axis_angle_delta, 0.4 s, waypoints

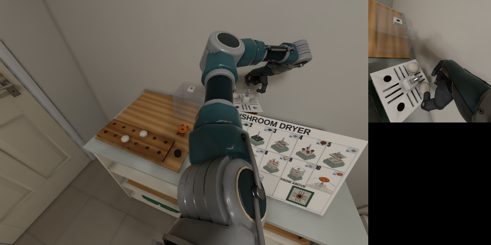R -3 -772 230, 0 0 -100, 75 -66 0, 29, tips 16 16 107, 16 78 107, 6 43 74, -10 40 66, -21 40 59. Base. Head -68 45. Camera 80 -84 613, 27 -65 -71, -93 -37 0

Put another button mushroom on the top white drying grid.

position: 6.5 5.9 5.0; rotation: -0.06 0.04 1.00 1.3; gripper: 3.0; thumb: -0.1 0.0 0.0; index: 0.0 0.0 0.0; middle: 0.0 0.0 -0.1; ring: 0.0 0.0 0.0; little: 0.1 0.0 0.1
base: 0.0 0.0 0.0
